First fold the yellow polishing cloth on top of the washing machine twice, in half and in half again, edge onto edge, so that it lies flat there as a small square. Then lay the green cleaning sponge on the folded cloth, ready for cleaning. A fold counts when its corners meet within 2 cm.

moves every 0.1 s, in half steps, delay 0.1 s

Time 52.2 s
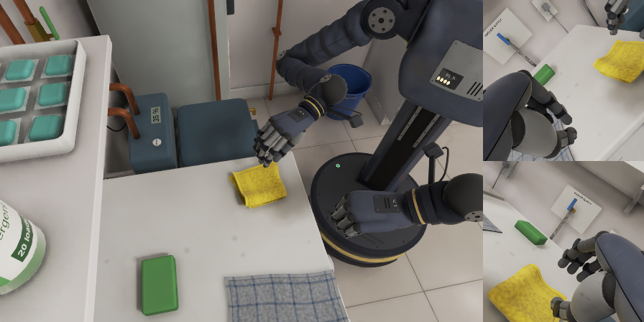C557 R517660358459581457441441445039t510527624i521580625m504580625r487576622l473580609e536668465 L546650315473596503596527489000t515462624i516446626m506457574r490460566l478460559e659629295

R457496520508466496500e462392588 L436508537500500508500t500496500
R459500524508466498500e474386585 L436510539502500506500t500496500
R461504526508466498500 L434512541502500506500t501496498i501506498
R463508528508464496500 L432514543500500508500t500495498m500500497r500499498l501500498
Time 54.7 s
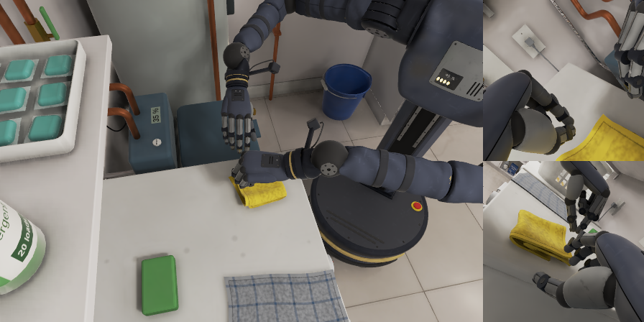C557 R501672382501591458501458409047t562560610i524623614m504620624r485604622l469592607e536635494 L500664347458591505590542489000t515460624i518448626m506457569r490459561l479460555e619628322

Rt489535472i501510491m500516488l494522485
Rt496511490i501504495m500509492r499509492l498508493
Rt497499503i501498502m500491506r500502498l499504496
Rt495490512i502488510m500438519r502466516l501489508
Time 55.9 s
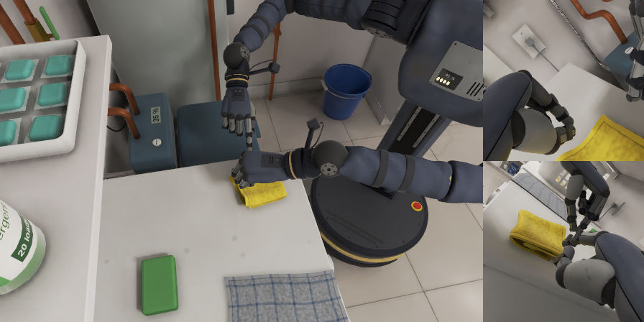C557 R501672382501590457502457410000t533579595i529610621m505540566r490538559l478537556e536636494 L500664347458591505590542489000t515460624i517448626m506457569r490459561l479460555e619628322

R488510503480500499500
R484514503474500499500
R484514503470500501500l501500500e535572487
R484514503470500501500
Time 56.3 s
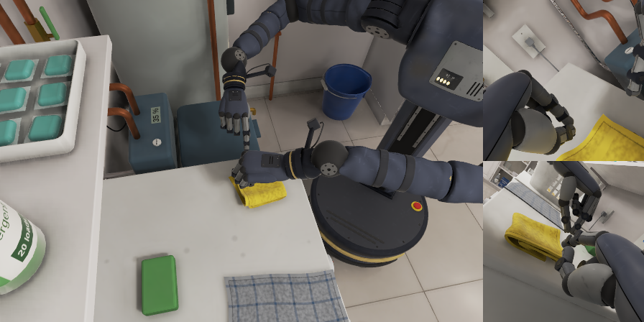C557 R498674383502583444501444417000t533578595i529610621m505540564r490538559l478538555e542649492 L499664347458591505590542489000t515460624i517448626m506457569r490459561l479460555e619628322

R486514503470500501500
R488512501474500499500
R490510502480500499500 Lt500497499
R494506500
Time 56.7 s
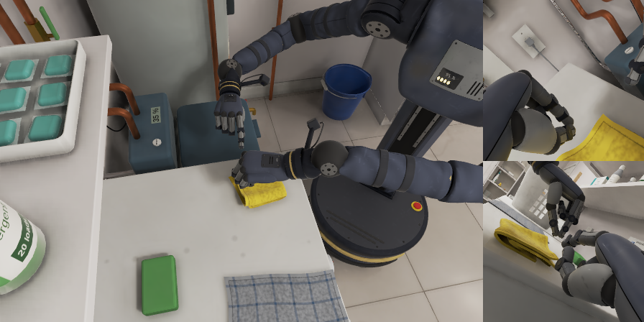C557 R495677382502568427501427432000t533578595i529610621m505540564r490538559l478538555e549663487 L499664347458591505590542489000t515460624i517448626m506457569r490459561l479460555e619628322

hold
R500498500500500500500
hold
R502496500504500500500 L498502502
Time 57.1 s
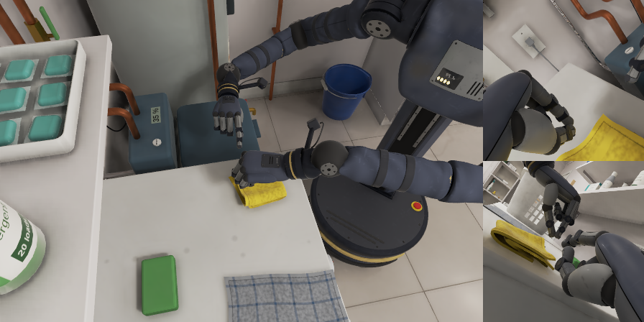C557 R494677382502567426501426433000t533578595i529610621m505540564r490538559l478538555e549664486 L500664347458591505590542489000t515460624i517448626m506457569r490459561l479460555e619628322

R510492496516500501500 L494506508
R518488493526500501500 L489510512
R522490493534500501500e457410534 L489514514502500500500
R520496491538500502500 L489516512
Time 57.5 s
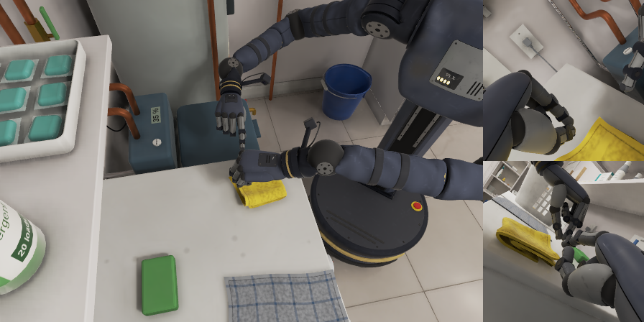C557 R497676382501579439502439421000t533578595i529610621m505540564r490538559l478538555e543651492 L498666349458591505590542489000t515460624i517448626m506457569r490459561l479460555e617629325

R516504489538500500500 L491518512
R512512489536502500500 L494518508
R511522488532500501500 L496518504
R509528488524500501500 L498518504
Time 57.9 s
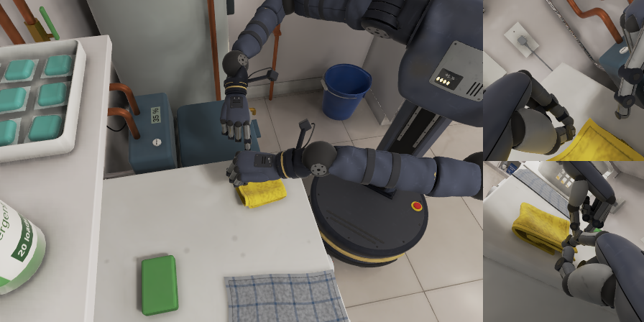C557 R501679380501592462502462408000t533578595i529610621m505540564r490538559l478538555e532632491 L496670351458591505590542489000t515460624i517448626m506457569r490459561l479460555e616631328

R505522486512500501500 L498522504
R505514484 L498522502
R503506484 L498516500t502487494i503515493
R503504486 L500510500t504471485i506531482m500500499
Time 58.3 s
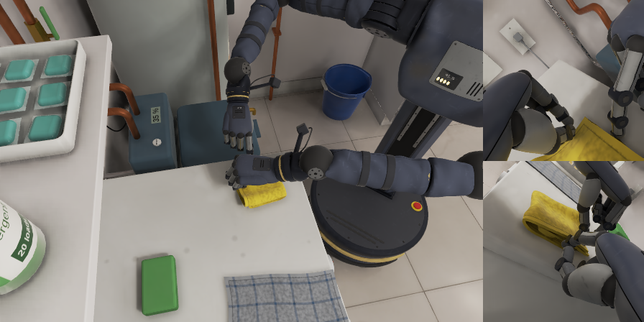C557 R501683377500594467502467406000t533578595i529610621m505540564r490538559l478538555e527626487 L495674351458591505590542489000t515459624i521450625m506457569r490459561l479460555e615634330

R502502490 Lt506460475i506541470m500499498r499499498l500499498
R502504494 L500504500t508465478i503534475m500500497
R500504496 Lt510474484i506523482m500500497r500499497l500499498
R500504500e496488498 Lt510478487i504517486m500500497r500499497l500499498
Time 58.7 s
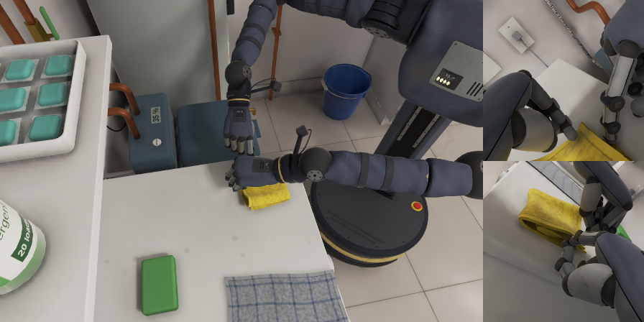C557 R502683376500594467502467406000t533578595i529610621m505540564r490538559l478538555e525624486 L495675351458591505590542489000t509443616i521470615m506455566r490459559l478459553e615634330

Re498494498 Ll500499498
R500502500 Lm500500498r500499498
Ri499499500 Li502510491
Lt508482489i502509492m500501499
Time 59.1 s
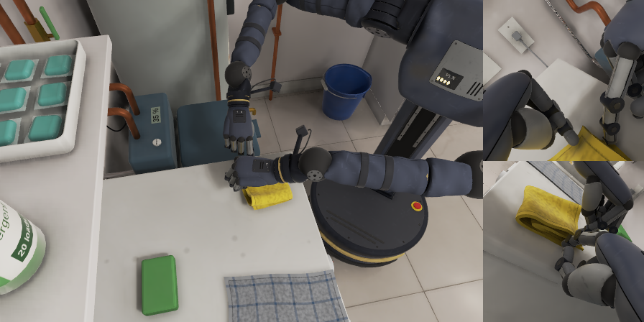C557 R502684376500594467502467406000t533578595i529610621m505540564r490538559l478538555e525624485 L495675351458591505590542489000t511438614i522476611m506452566r490457556l478458551e615634330

Lt508483490
hold
R502498500i500499501 L500494500t508485491i502508494m500502500
R502496500502500500500 L498484500t505499499i499493504m500503502r500501502l501501502
R504494500 L496476500t501519507i496476510m500505505r500502506l501503504
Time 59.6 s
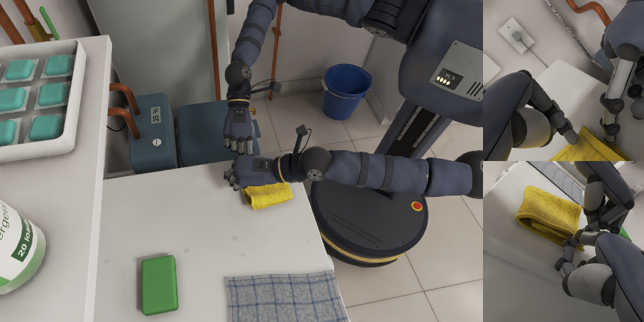C557 R502683376500595467502467406000t533578595i528610622m505540564r490538559l478538555e525624485 L495673351458591505590542489000t511440615i522474613m506452568r490458557l478459552e615633330

R506496496 L496474500t499529509i494466512m500503504r500502509l501502507
R508500494i500501500 L496476498t499529508
R506502492 L498482498i496473508m500502503r500500504l500500503
R504502494 L498488498t506512503m500501501l500500502
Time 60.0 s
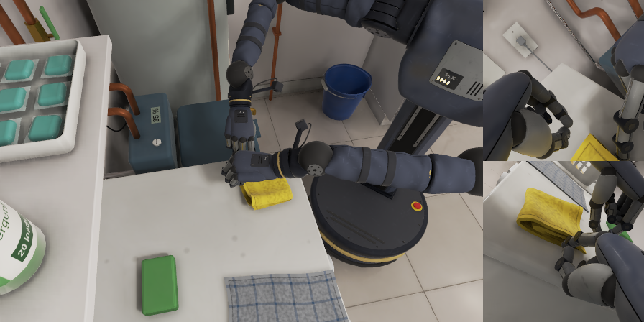C557 R503683375500595468502468405000t533578595i529610622m505540564r490538559l478538555e524622485 L494669351458591505590542489006t510469624i516439625m506455573r490460565l479461559e614631330

R502504496 Lt505505501i499493501m500501501
R502506498 L500496500m500501501
Ri500499500
Lt501500500
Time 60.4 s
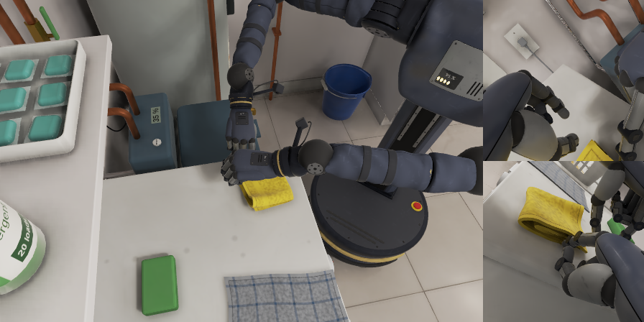C557 R503684374500594467502467406000t533578595i529611621m505540564r490538559l478538555e524622484 L494668351458591505590542489011t515472624i515435625m506456574r490460566l479461560e614630330

hold
hold
Ri501498500 L512512501
Ri501497500 L524522501e517506475
L520524499e511510482
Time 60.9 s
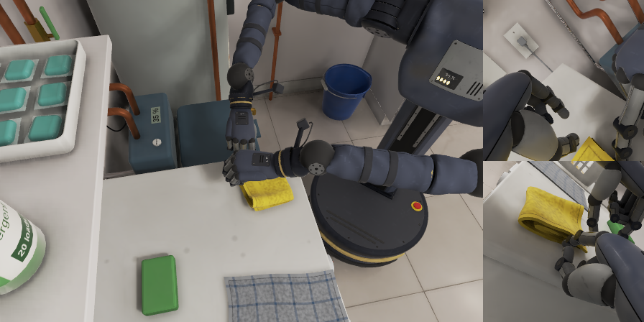C557 R503684374501594467502467406000t533578595i529610621m505540564r490538559l478538555e524622484 L496671351458591505590542489011t515472624i515435625m506456574r490460566l479461560e616631328

L510520498
R500500500502500500500i500499501 L504516502
R500502502 L502512500
R500502500 L500506500
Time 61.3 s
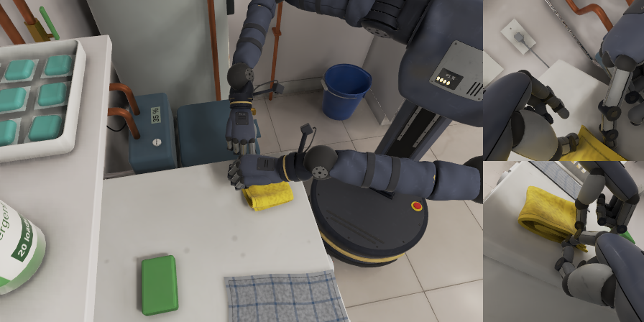C557 R503684375500595468502468405000t533578595i529610621m505540564r490538559l478538555e524622484 L498674351458590505590543489010t515471624i515435625m506456574r490460566l479461560e617633327

R498502498i499499501
R492502498
R486502495 Lt500502501
R484500493
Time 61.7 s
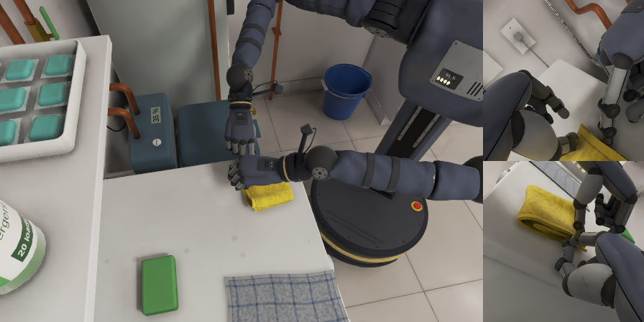C557 R502684374501595468502468405000t533578595i529610621m505540564r490538559l478538555e523621483 L498674351458591505590542489010t515471624i515435625m506456574r490460566l479461560e617633327

R486500493
R492502496
hold
Lt500503500
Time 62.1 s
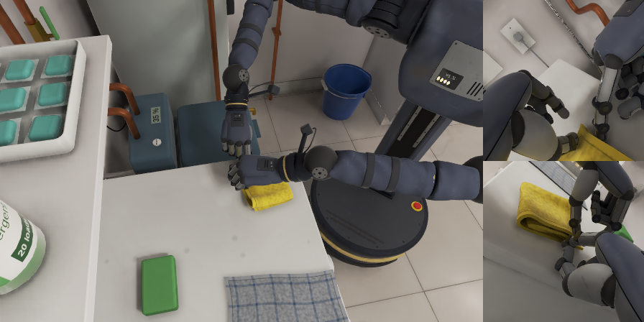C557 R500684373500595468502468405000t533578595i529610622m505540564r490538559l478538555e522618481 L498674351458591505590542489010t515471624i515435625m506456574r490460566l479461560e617633327

hold
R498500500
R492500498
R486500493
R486500491i499499500 Lt501503501
R486500493
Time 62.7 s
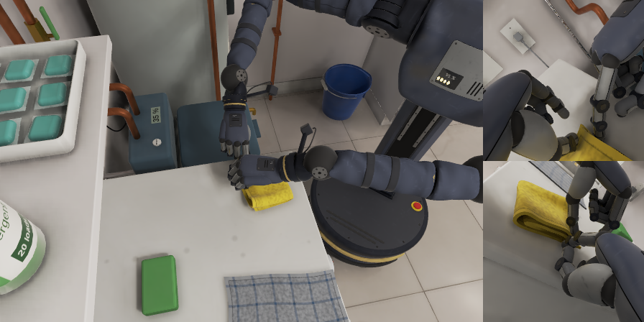C557 R498684373501595468502468405000t533578595i529609622m505540564r490538559l478538555e520615479 L498674351458591505590542489010t515471624i515435625m506456574r490460566l479461560e617633327

R488502495500502500500 Lt501503501
R492500496
Lt501504501
R498500498i500500499
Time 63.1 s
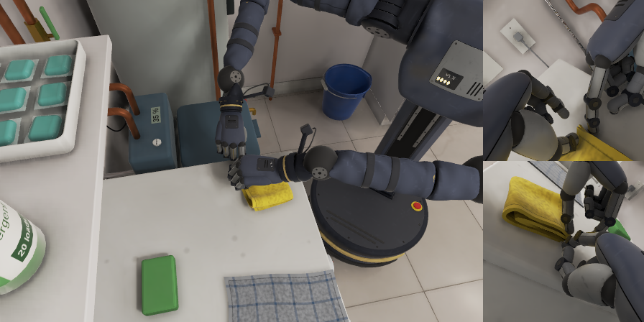C557 R497684372500595468501468405000t533578595i528609622m505540564r490538559l478538555e519613477 L498674351458591505590542489010t515471624i515435625m506456574r490460566l479461560e617633327

Ri500501499
Ri500501500
R500498502i500501500 L500502500
R502494510498498500500 L500494500
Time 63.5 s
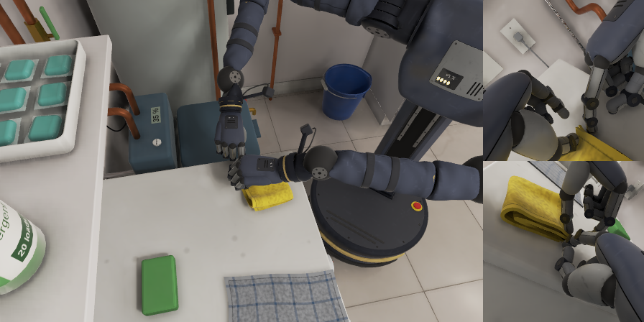C557 R496684372500595468501468405000t533578595i529610621m505540564r490538559l478538555e519613477 L498674351458591505590542489011t515472625i515435625m506456574r490460566l479461560e617633327

R507492516 L500488500
R519494517 L494488502t500503500
R525494513 L488494505
R522496505502500500500 L492504506t500500499
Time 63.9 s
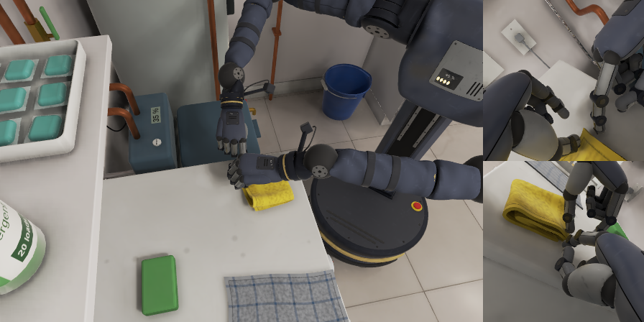C557 R499683374500594467502467406000t533578595i528610621m505540564r490538559l478538555e524623484 L497672351458591505590542489014t516474625i515435625m506456574r490460566l479461560e616632328

R514498495 L498512502t500498500
R507500488 L500514498t500497500
R502502490 L500510498
R500504494 L500506500t499498500
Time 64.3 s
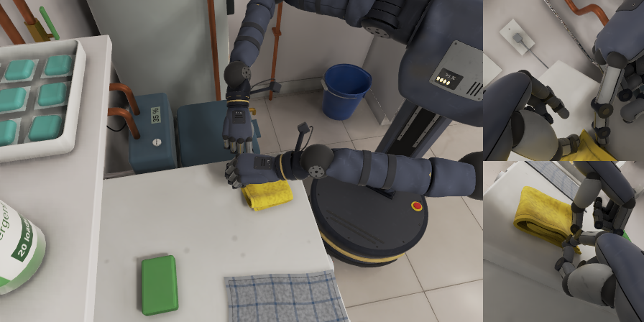C557 R501683373501595468502468405000t533578595i528610621m505540564r490538559l478538555e523621483 L496674352458591506590542489010t516471624i515435625m506456574r490460566l479461560e616633329

R500508498 Lt499500500
hold
Ri501500500
Ri501500501
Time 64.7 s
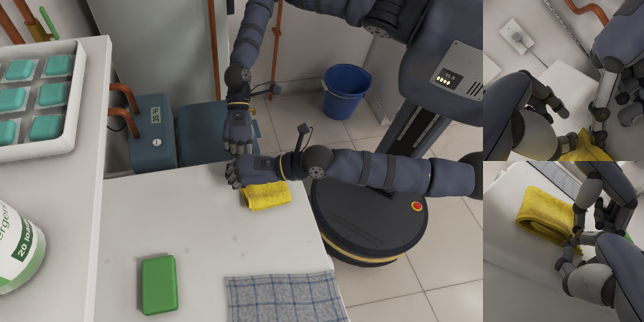C557 R501684373500595468502468405000t533578595i528610621m505540564r490538559l478538555e522620482 L496674352458591505590542489009t515470624i515435625m506456574r490460566l479461560e616633329

Lt500502500
hold
hold
R500502498 Lt500503501
R498504496
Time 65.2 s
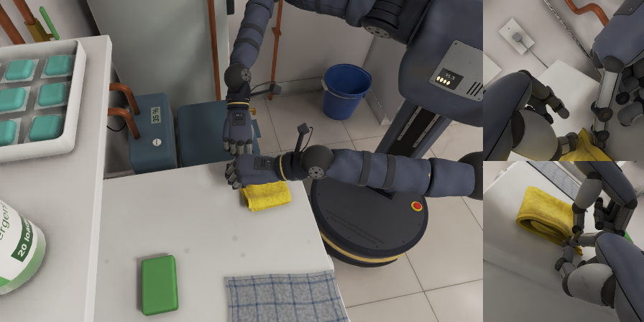C557 R501684373501595467502467405000t533578595i529610622m505540564r490538559l478538555e522620482 L496674352458591505590542489010t515471624i515435625m506456574r490460566l479461560e616633329

R494504494
R488502493i500499500
R484502493
R482502495i499499500 Lt501503500
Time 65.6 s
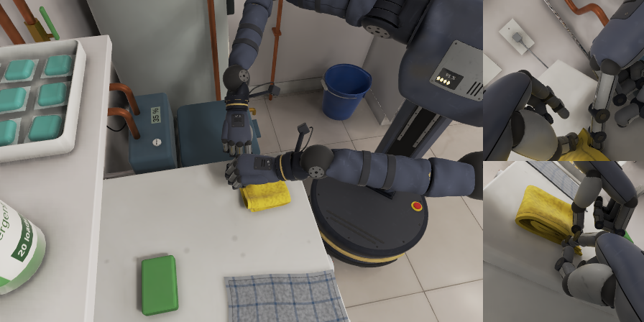C557 R499684372501594467502467406000t533578595i530611621m505540564r490538559l478538555e520615479 L496674352458591505590542489010t515471624i515435625m506456574r490460566l479461560e616633329

R484502495 Lt501504500
R486502495i498499500
hold
L500502500t501505501
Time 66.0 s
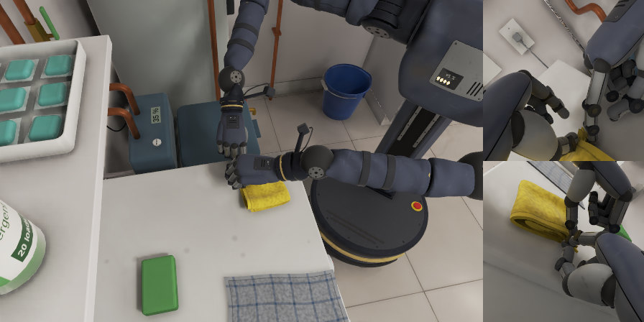C557 R497684371501595467502467405000t533578595i529609621m505540564r490538559l478538555e518612476 L496674352458591505590542489010t515471624i515435625m506456574r490460566l479461560e616633329

hold
hold
R496496506500502498500 Lt501505502
R489496512
R482496511
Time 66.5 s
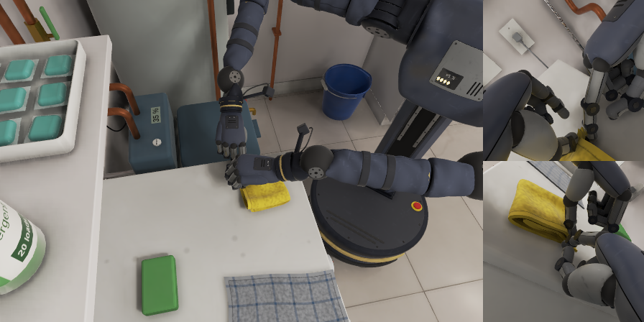C557 R496684372501594467501467406000t533578595i528609621m505540564r490538559l478538555e519614478 L496674352458591505590543489010t515471624i515435625m506456574r490460566l479461560e616633329

R474498509 Lt501505501
R472498503i501501500 L500504498500500498500t501505501
R476500499
R486500497
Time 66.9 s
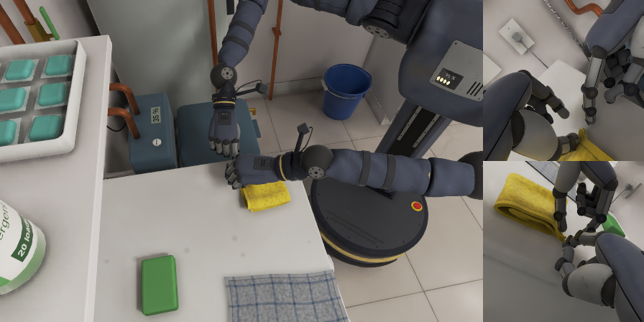C557 R490683373501595468501467405000t533578595i529610621m505540564r490538559l478538555e518611476 L496674352459591505590542489010t516471625i515435625m506456574r490460566l479461560e615633329

Lt500506501
hold
Lt500506500
R504500502
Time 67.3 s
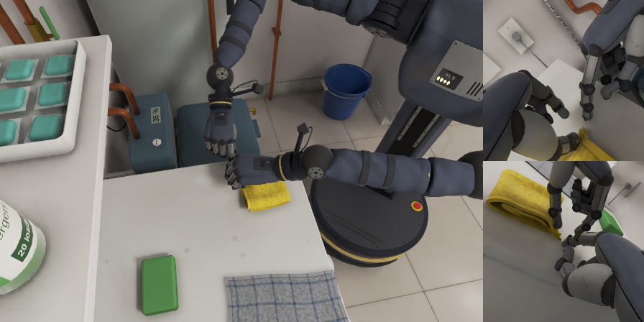C557 R490683373501595468501467405000t533578595i529610621m505540564r490538559l478538555e518611475 L496674352459591505590542489010t515471625i515435625m506456574r490460566l479461560e615633329

R522498507
R542494512500500502500e532566551
R554494510e538572550 Lt499506501
R556498510e532548537
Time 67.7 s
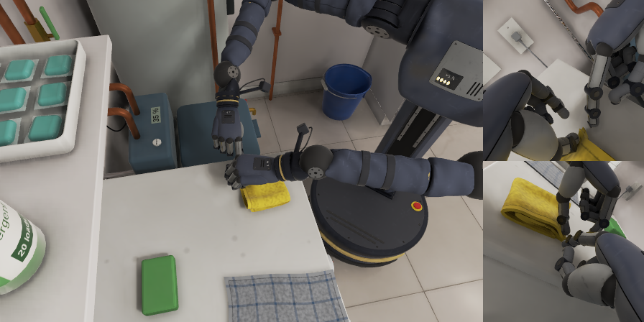C557 R497683375500595467501467405000t533578595i529610621m505540564r490538559l478538555e523622483 L496674352459591505590542489011t515472624i515435625m506456574r490460566l479461560e615633329

R546498498e517516521
R530502493500500500500
R514502493
hold
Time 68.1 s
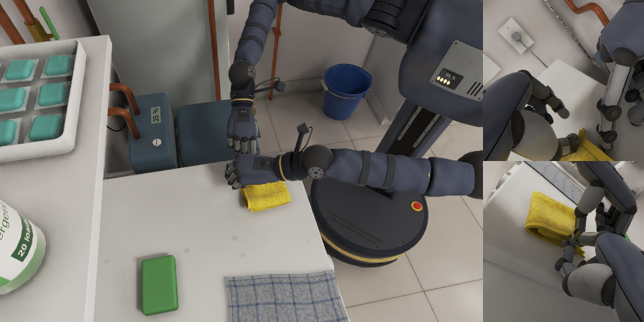C557 R505682375500594467501467406000t533578595i529610621m505540564r490538559l478538555e525624486 L496674352459591505590542489011t515472624i515435625m506456574r490460566l479461560e615633329

R500500500 Lt499505502
L500502500
hold
R500500494
R498502490
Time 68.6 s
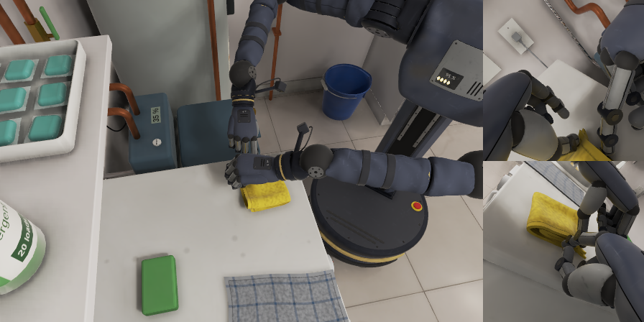C557 R505682374500594467501467406000t533578595i529610621m505540564r490538559l478538555e525623485 L496674352459591505590542489011t515472625i515435625m506456574r490460566l479461560e615633329

R498502490 Lt500504500
R500504492
R500506496
R500506500
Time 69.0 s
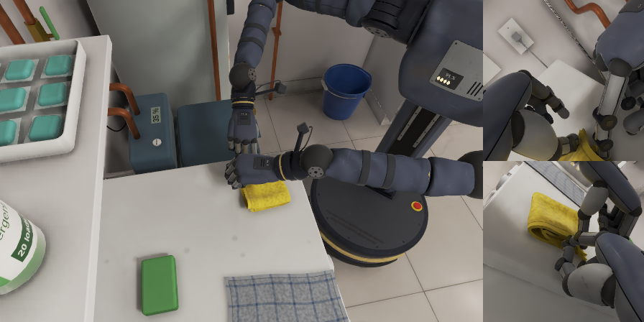C557 R505683373500594467502467406000t533578595i529610621m505540564r490538559l478538555e523621483 L496674352459591505590542489011t515472625i515435625m506456574r490460566l479461560e615633329

R500508502
R500508502i500499500
hold
hold
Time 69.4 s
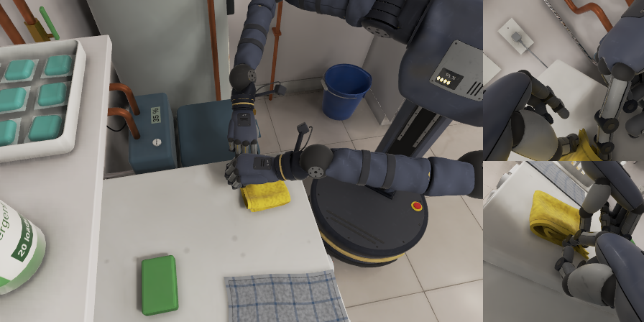C557 R505684373500594467501467406000t533578595i529612620m505540564r490538559l478538555e523621483 L496674352459591505590542489011t515472625i515435625m506456574r490460566l479461560e615633330

Ri499497501
Ri499496502
Lt500503500
Ri500495502 L500496498498500502500
L504488498498498502500
L514480501500488502500
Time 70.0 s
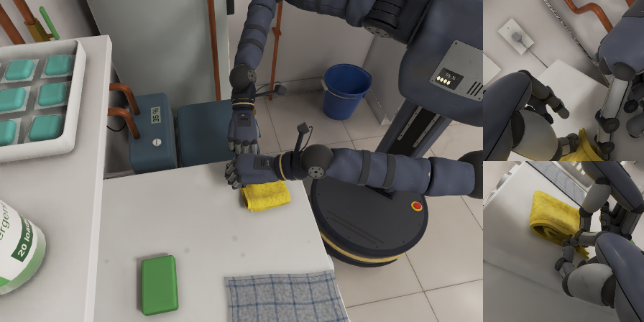C557 R505684373500594467501467406000t533578595i529612621m505540564r490538559l478538555e523621483 L496674352458591504590542489012t515473624i515435625m506456574r490460566l479461560e616633329

Ri499495502 L524476505500474502500e519506477
Ri499494502 L534480509500466506500t500499500e521524481
L540486512500464508500t500498500e523532485
L543496514500464508500t500497500e518528491
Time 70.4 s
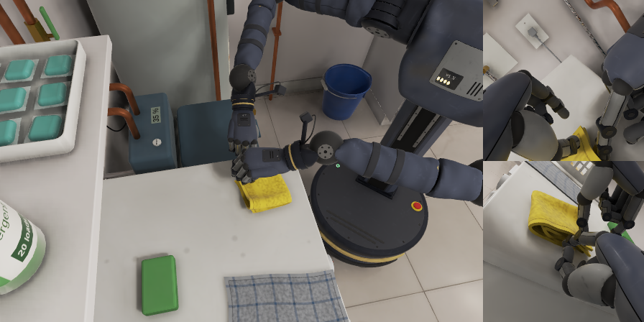C557 R505684373500594466501466406000t533578595i529611621m505540564r490538559l478538555e523622484 L502669353455589496589545506013t515474624i515435625m506456574r490460566l479461560e620637324

L543502514500466508500e510526500
L536506512498466506500e503528512
Ri499495502 L526508507498466504500e495526522
L514506505498478502500
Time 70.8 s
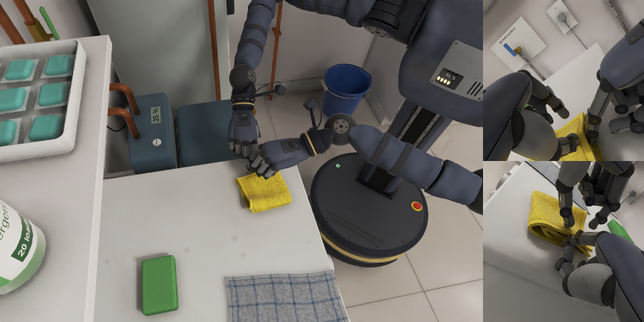C557 R505684373500594466501466406000t533578595i529610621m505540564r490538559l478538555e523622484 L511669355453587484582550528011t515472624i515435625m506456574r490460566l479461560e621643326

hold
Ri499494502
hold
hold
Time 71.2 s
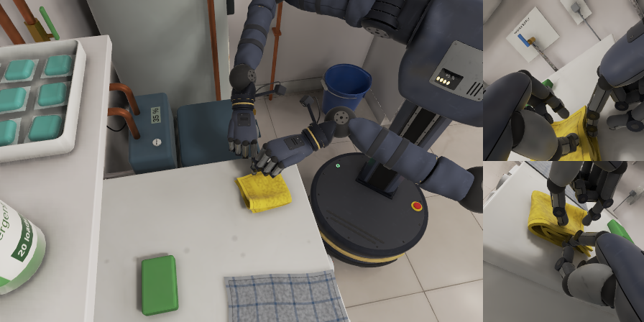C557 R505684373500594466501466406000t533578595i529610621m505540564r490538559l478538555e524622484 L512670355454586480580551533011t515472624i515435625m506456574r490460566l479461560e621644327

L498508500502500498500
L498516498
L500516496
L500512498
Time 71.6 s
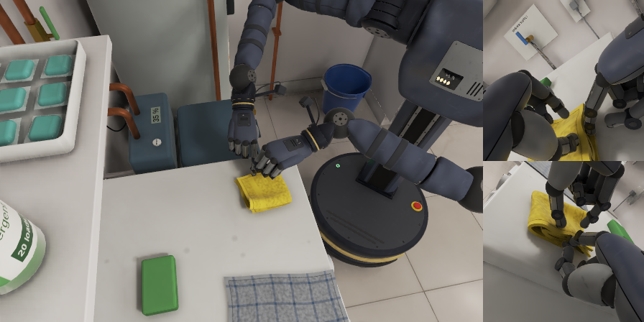C557 R505684373500594466501466406000t533578595i529610621m505540564r490538559l478538555e524622484 L512672355454587481580550534010t515471624i515435625m506456574r490460566l479461560e621645327

L502508500
L506504502t500501500
Ri500494502 L510504502
L512502505
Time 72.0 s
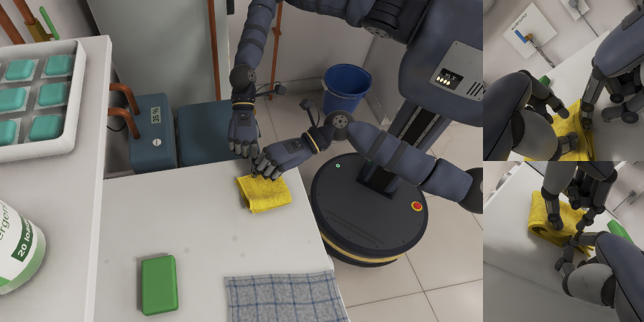C557 R505684373500594466501466406000t533578595i529610621m505540564r490538559l478538555e524622484 L512673355454587481580550534008t515469624i515435625m506456574r490460566l479461560e622645327

L514502507t500504501
L516502507
Lt499506501
L504500500
